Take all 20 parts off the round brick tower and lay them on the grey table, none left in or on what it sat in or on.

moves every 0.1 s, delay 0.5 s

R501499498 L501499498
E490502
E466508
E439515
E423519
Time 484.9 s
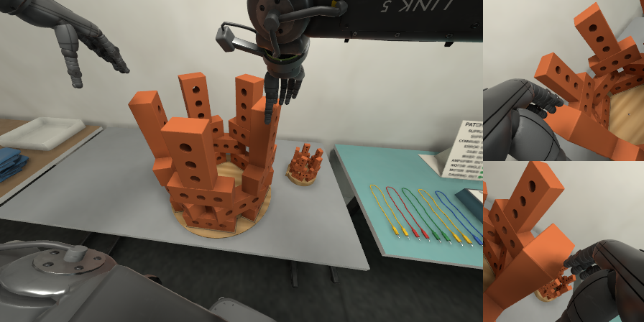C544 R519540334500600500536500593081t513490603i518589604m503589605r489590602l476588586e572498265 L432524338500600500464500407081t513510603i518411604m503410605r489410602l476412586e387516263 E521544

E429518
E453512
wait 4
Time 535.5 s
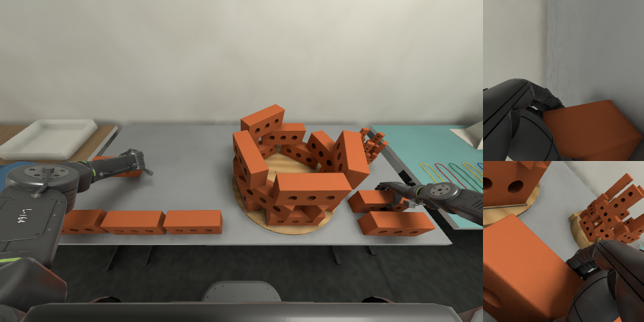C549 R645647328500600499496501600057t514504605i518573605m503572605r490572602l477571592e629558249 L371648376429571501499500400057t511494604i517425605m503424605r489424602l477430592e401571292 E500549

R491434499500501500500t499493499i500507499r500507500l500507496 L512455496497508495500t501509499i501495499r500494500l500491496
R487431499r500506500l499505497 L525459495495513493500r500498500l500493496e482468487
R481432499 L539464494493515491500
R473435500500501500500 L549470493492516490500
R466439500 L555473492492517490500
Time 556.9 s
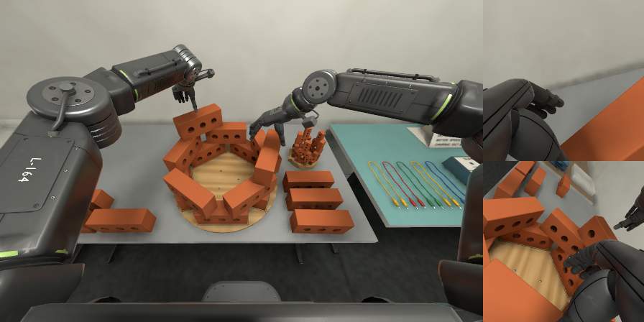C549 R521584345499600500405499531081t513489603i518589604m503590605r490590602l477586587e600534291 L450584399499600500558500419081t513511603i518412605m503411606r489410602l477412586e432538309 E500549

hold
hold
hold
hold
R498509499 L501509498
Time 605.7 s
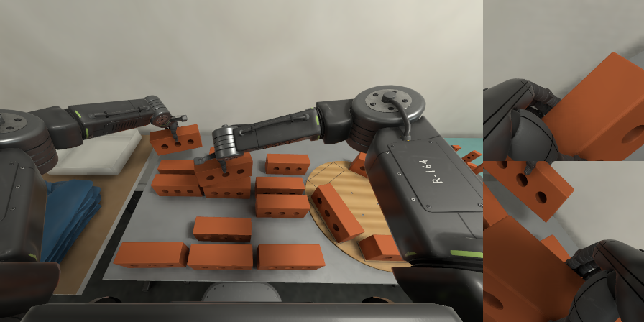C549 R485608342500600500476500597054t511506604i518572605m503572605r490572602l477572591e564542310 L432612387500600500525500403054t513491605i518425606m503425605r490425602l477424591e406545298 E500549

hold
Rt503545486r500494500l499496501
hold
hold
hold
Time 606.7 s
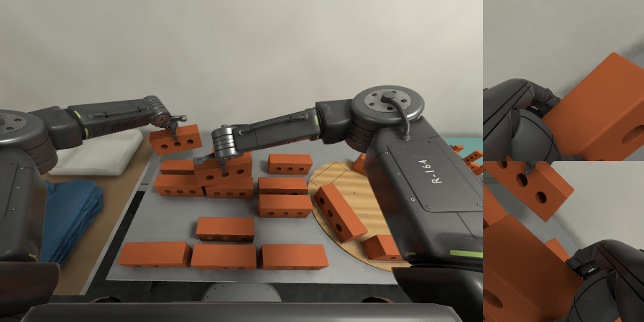C549 R485608342500600500476500597054t512506604i518572605m503572605r489572602l476571592e563542310 L431612387500600500525500403054t513491605i518425606m503425605r490425602l477424591e406545298 E500549

R510535547501511501500e481525503 L508543505498517500500
R508544539501512501500 L504542502499515500500t502457485i499521499r500507500l500503501
R506551528501511501500 L502538500499512500500
R504552516501509501500 L501534499
R503550507501506501500t503545487i499476496l500497500 L502532498
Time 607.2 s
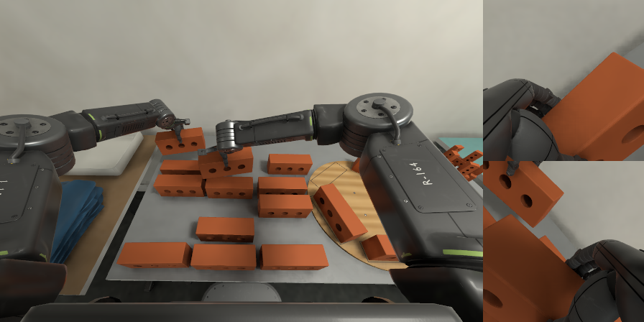C549 R487613356500600499484501599054t512506604i518572605m503572605r489572602l476571592e561547310 L435621391499600498511498401054t513491605i518425606m503425605r490425602l477424591e411552302 E500549

R502544502 L501528498501501500500
R502537500501502500500e487524495 L501524498
R501527499l500496501e490517495 L501518498
R501518498e491512497 L501512498
R500510498e495508497 L502506498
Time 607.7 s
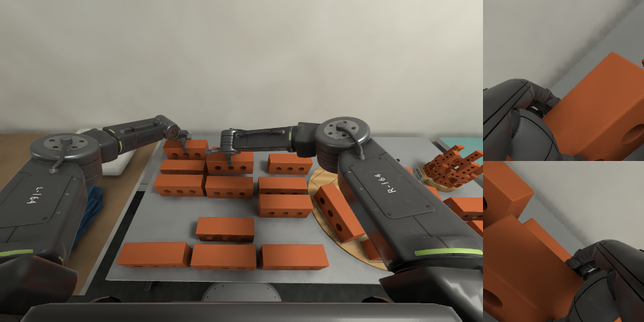C549 R489631368499600499498501600054t512506604i518572605m503572605r489572602l476571592e554558310 L436636392499600496496496400054t513491605i518425606m503425605r489425602l477424591e415561303 E500549

Re496504499
hold
Rl500498500
hold
hold
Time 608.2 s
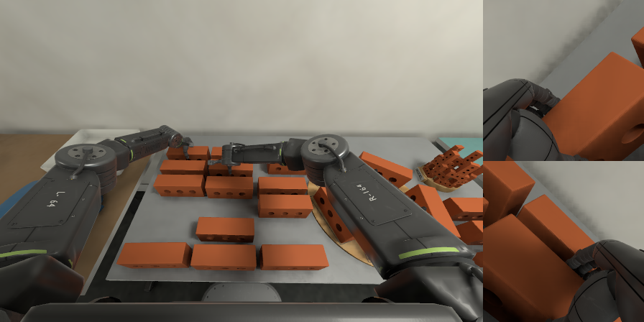C549 R489645368499600500500500600054t513506604i518572605m503572605r489572602l476571592e549568309 L436645392499600497495497400054t513491605i518425606m503425605r489425602l477424591e419568303 E500549

R501499499t500524497i499488499m501493499r500497500l500499500 L501499498t500477496i500511500m500507499r500504500l500502500
R501498499t500499500i500499500m500499500r500499500l500500501 L501498498t501500500i500501500m500501500r500501500l500499500
Ri500501500m500501500r500501500 L501497498t500501500i500499500m500499500r500499500
R501496499t500499500i500502500m500502500r500502500l500502500 L501496498t500501500i500498500m500498500r500498500l500498499
R502491499t500499500i500503500m500503500r500503500l500503500 L501492497t499500499i500497500m500497500r500497500l500497499
R502485498t500499500i500503500m500503500r500504500l500502500 L501487497t499501499i500497500m500497500r500496500l500497499
R502477498500497500500t500492499i500508500m500508500r500508500l500507498 L501477497t499509499i500493499m500492500r500492500l500493497e494484501
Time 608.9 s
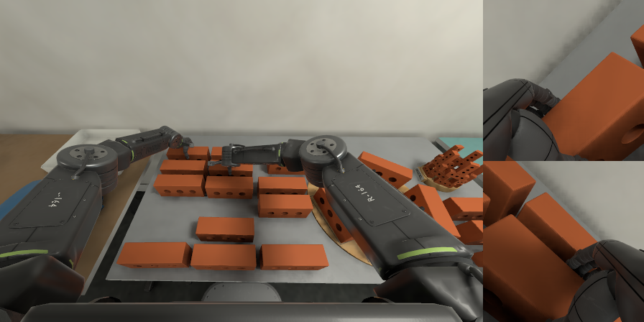C549 R489646368499600500500500600054t513505604i517572605m503572605r489572602l477571591e549568309 L436645392499600497495497400054t514492605i518425606m503425605r489425602l477424591e419569304 E500549

R501471498500494500500t500496500i500506500m500506500l500505498 L503469496t499509500i500492499m500494500r500494500l499494497
R502469499500488500500t500493500i500510500m500510500r500510500l500508497 L509465488t499511501i500492499m500490500r500493500l499493497
R505469499501483500500t500491499i500508499m500510500r500508500l500510495 L516466477t500511499i500495499r500494500l499494497
R507470498500479500500t500492499r500507500 L525474466r500494500l499494497
R511471497500478500500i500503499r500505500e527478500 L530485458500499500500t500504499
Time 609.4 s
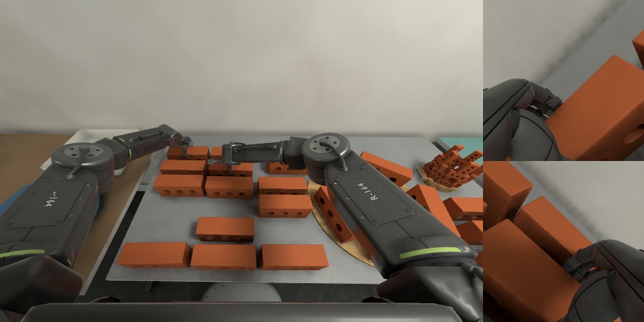C549 R489643368499600500500500600061t513502604i518576605m503576605r489576602l476575592e550567309 L436643392499600497495497400061t513495604i518421606m503421605r489422602l477422591e418568303 E500549

R516474496500477500500t500499500e529479499 L534493454l500498499
R521479496500477500500r500501500e531481497 L534497453
R525484495500477500500 L535498452500500500500
R528489495500477500500 L534498453
R530494494500477500500 L535499452500500499500
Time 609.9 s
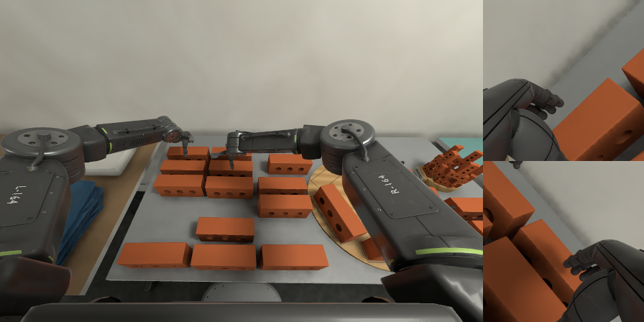C549 R491630368499600500479500598081t513489603i518589604m503589605r489588602l477587586e557559310 L442631384499600497496497400081t513510603i518412605m503411605r489411602l477414587e410556301 E500549

R531499494499477500500 L534499453e499500500
R531503494499477500500 L535499453500499499500
R530505494500477500500 L534499453
R529506495500477500500 L535499453
R529508494500477500500e520516491 L534499454500500500500
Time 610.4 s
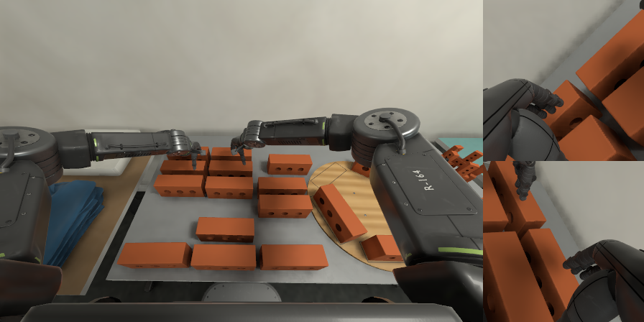C549 R500623366499600500448499585081t513489603i518587605m503590605r489590602l477588586e570552309 L455630365499600499496498400081t512511603i518411604m503410605r489410602l477412586e404552297 E500549

R529509495500476500500 L531499457
R529510495501476500500 L527499462
R526510494501478500500 L522500469500500500500
R522509495501481500500 L517500477
R514505496500488500500 L510499485
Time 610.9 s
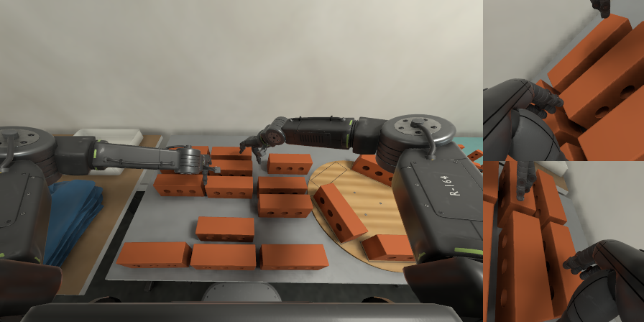C549 R512624364500600500422500563081t513489603i518587605m503590605r489590602l477588586e583553305 L469628346500600499498499400081t512511603i518411604m503410605r489410602l477412586e403552297 E500549

hold
R502500498500498500500 L501499497
hold
hold
hold
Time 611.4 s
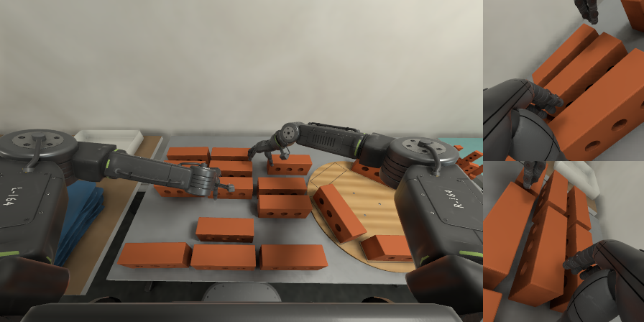C549 R523629363500600500407500536081t513489603i518587605m503590605r489590602l477588586e589563301 L479630332499600500498500400081t512511603i518411604m503410605r489410602l477412586e408556300 E500549

hold
R499499499
L499500499
L498500499
R499499499
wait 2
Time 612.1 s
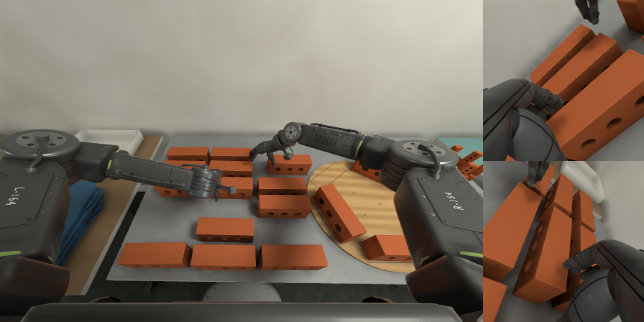C549 R524630362499600500405499533081t513489603i518587605m503590605r489590602l477588586e590564301 L480630331499600500498500400081t512511603i518411604m503410605r489410602l477412586e409557301 E500549

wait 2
B499497500
B497491500
B495484500
B494477500
B492470500
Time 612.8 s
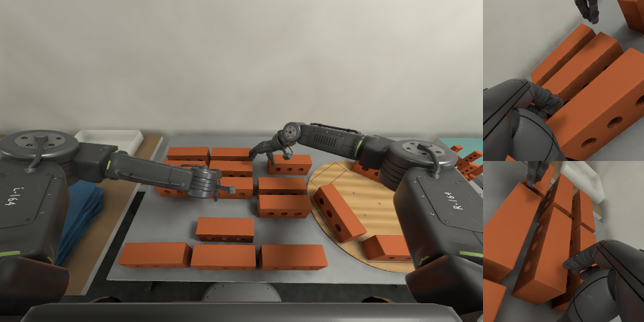C549 R523630362499600500405499533081t513489603i518587605m503590605r489590602l477588586e590564301 L479630331499600500498500400081t512511603i518411604m503410605r489410602l477412586e409557301 E500549

R502500499 B490464500
B488459500
B486453500
B484448500
B483443501
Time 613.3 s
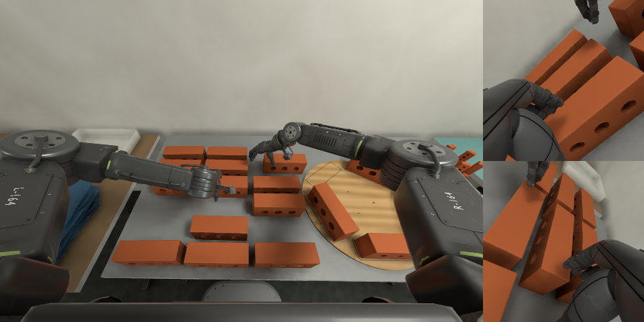C549 R524630362500600500405500533081t513489603i518587605m503590605r489590602l477588586e589564301 L480630331500600500498500400081t512511603i518411604m503410605r489410602l477412586e408557301 E500549

B483439501
B482436500
B480433500
B479431500
B479429500
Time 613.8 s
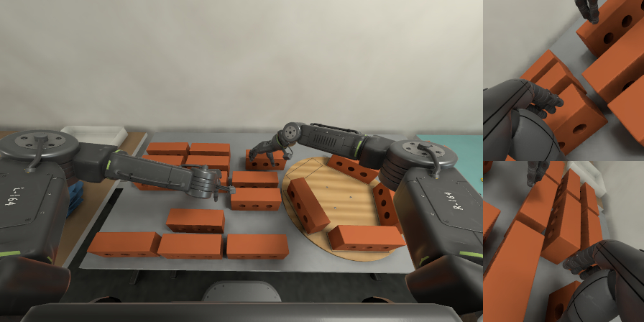C549 R524630362500600500405500533081t513489603i518587605m503590605r489590602l477588586e590564301 L479630331500600500498500400081t512511603i518411604m503410605r489410602l477412586e409557300 E500549

B479428500
B479427500
B480428500
B480429500
B480430501
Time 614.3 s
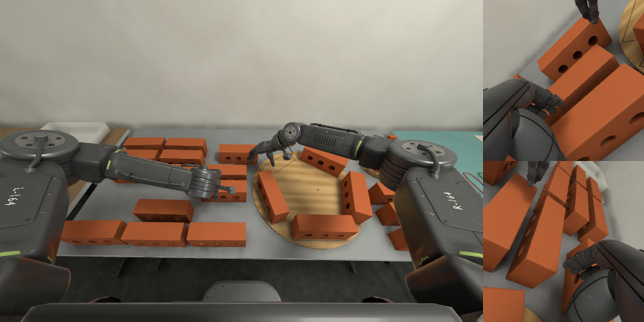C549 R524630362499600500405499533081t513489603i518587605m503590605r489590602l477588586e586564302 L479630331499600500498500400081t512511603i518411604m503410605r489410602l477412586e405557302 E500549

B480432501
B481436500
B482439500
B483443500
B485447500
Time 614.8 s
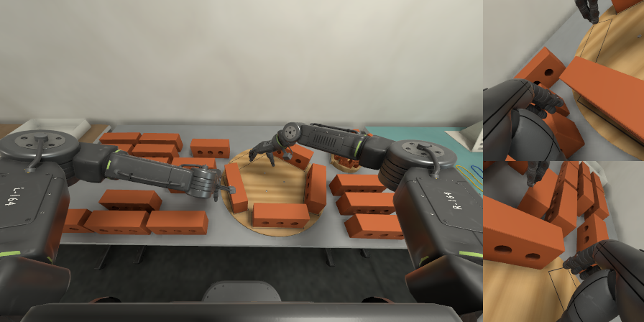C549 R523630362499600500405499533081t513489603i518587605m503590605r489590602l477588586e586564302 L479630331499600500498500400081t512511603i518411604m503410605r489410602l477412586e405557302 E500549

B486453500
B488458500
B490464500
B492470500
B493477500
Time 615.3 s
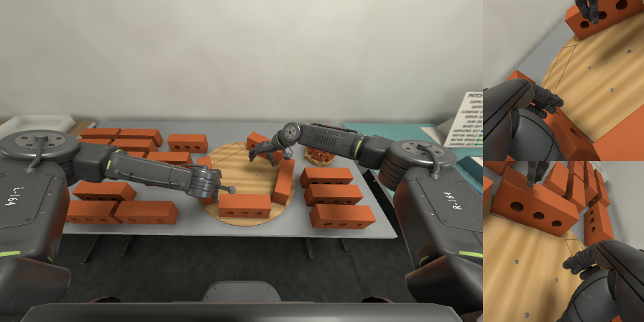C549 R523630363499600500405499533081t513489603i518587605m503590605r489590602l477588586e586564302 L479630331499600500498500400081t512511603i518411604m503410605r489410602l477412586e405557301 E500549

B495483500
B497490500
hold
hold
hold
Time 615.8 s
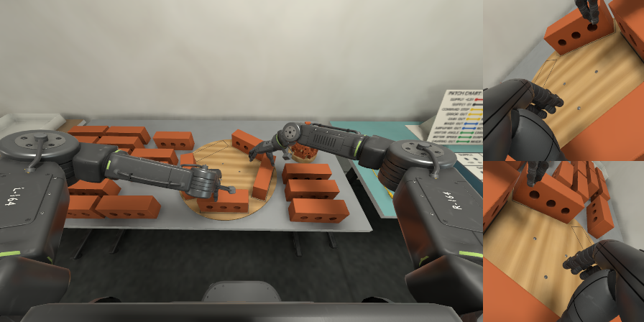C549 R523630363499600500405499533081t513489603i518587605m503590605r489590602l477588586e588564301 L479630331499600500498500400081t512511603i518411604m503410605r489410602l477412586e407557301 E500549

hold
hold
R502507493 L504508495
R502516490 L505518493
R502527490 L505529493501499499500
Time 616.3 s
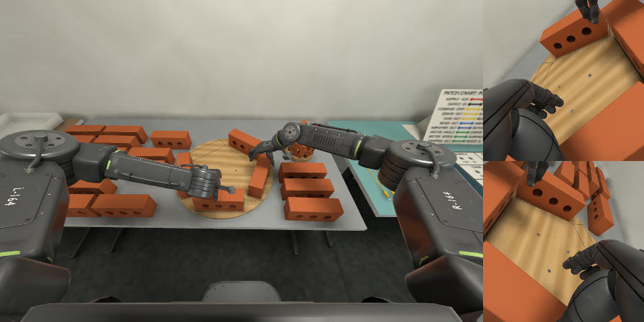C549 R523630363499600500405499533081t513489603i518587605m503590605r489590602l477588586e590564301 L479630331499600500498500400081t512511603i518411604m503410605r489410602l477412586e409557300 E500549

R501532494t500503501i500498500m500497500r500497500l500498501 L503533496t500492502i500503501m501503500r500503500l500502501
R500529497t500508501i500492500m500491500r500492500l500494503 L501530498t500487502i500508501m501508500r500508500l500506503e507518501
R500523498500501499500t500511501i500490500m500488500r500489500l500492504 L500523498500500500500t500484501i500512501m500512500r500512500l500508504
R499514498t500512500i500492499m500488500r500489500 L499513498t500488500i500511500m500512500r500511500
R500507498t500512500i500491499m500488500r500489500l500495503 L499507499t500491500i500510500m500512500r500512500l500506503
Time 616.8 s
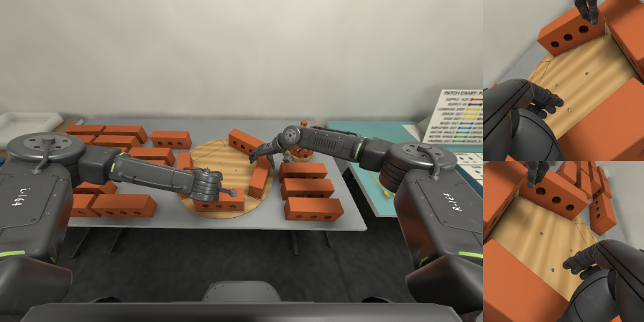C549 R524633361499600500405499533081t513489603i518587605m503590605r489590602l477588586e590565300 L480633330499600500498500400081t512511603i518411604m503410605r489410602l477412586e409559301 E500549

R500503499t500512500i500488500m500488500r500489500l500491502 L499503499t500490500i500501500m500512500r500512500l500508502
R500501499t500514500i500487500m500488500r500489500l500489502 L500502499t500492500i500503500m500501500r501500500
Rt500518499i500493500m500498499r500499500l500493501 Lt501474496i500510500m500503499r501501500
R500499499t502536494i500487499m500496499r500498499l500501500 L500499499t503458489i499520499m500507499r501504500
R500496499t503549486i500480497m501493498r501496499l500502500 L500492499t504455485i499522497m500511498l500503501
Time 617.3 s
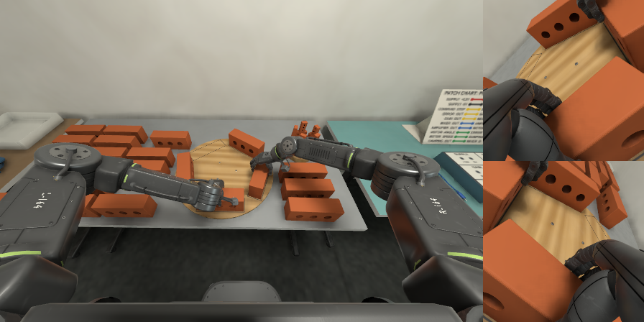C549 R524643360500600500406500533062t513502604i517576605m503577605r489578603l477580590e588571299 L481644330500600500498500400058t513494605i518424605m503423605r489423602l477420590e412566301 E500549

R500491499m501490498r501495499l500499500 L500483499t504456485i499524497m500513498l500505501
R500486499500502500500i499475496m501487498l500498500 L500470499i500525497r500506500l501505501
R499481498500506500500e505484501 L500458499t501457485l501504501e493474501
R497477499500511501500t500544486r500494500l500501500e506479502 L500445499i500526497e494461501
R495474499501514501500i500475496l501501500e505485502 L498438499e492455498
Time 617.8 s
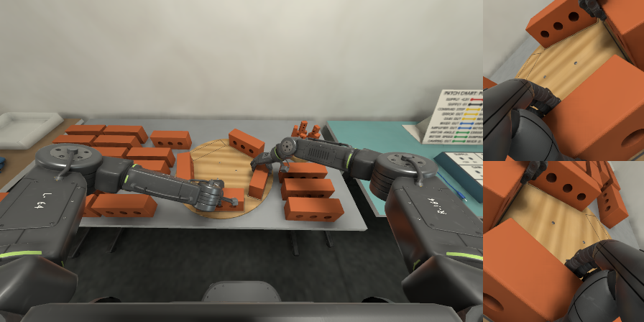C549 R524644360500600500406500533054t513506605i518572605m503573605r489573602l477574592e588572300 L481644330500600500498500400054t513492605i518425606m503425605r490425602l477425591e412566301 E500549

R493473499500516501500e503473503 L486441504t499457485m501513498e481459488
R491473499500517500500 L471450510e471467479
R488474500500518500500 L453469517e461478469
R485475500500518500500 L441483521t498457485l502503500
R483475500500518500500 L435494523
